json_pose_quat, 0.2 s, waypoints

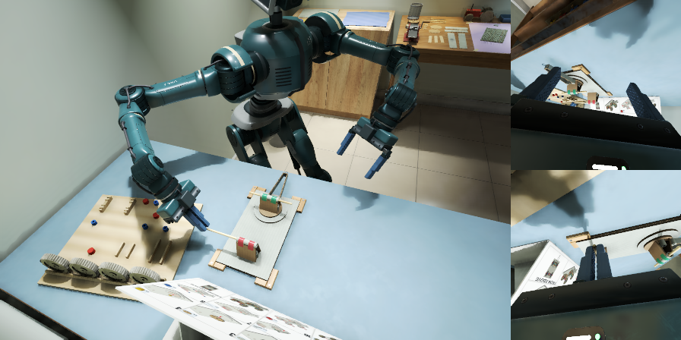R 343 -551 79, 49 26 -83, -48 88 0, 5. L 485 -107 127, -10 -56 -82, 98 -18 0, 110. Base. Camera 825 -676 712, -61 40 -69, 61 79 -9
{"right": {"position": [0.343, -0.551, 0.079], "rotation": [0.280, -0.236, 0.928, 0.070], "gripper": 0.005}, "left": {"position": [0.485, -0.107, 0.127], "rotation": [0.190, 0.735, 0.610, -0.228], "gripper": 0.110}, "base": [0.000, 0.000, 0.000]}

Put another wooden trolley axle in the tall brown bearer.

{"right": {"position": [0.349, -0.549, 0.079], "rotation": [0.279, -0.237, 0.928, 0.070], "gripper": 0.000}}
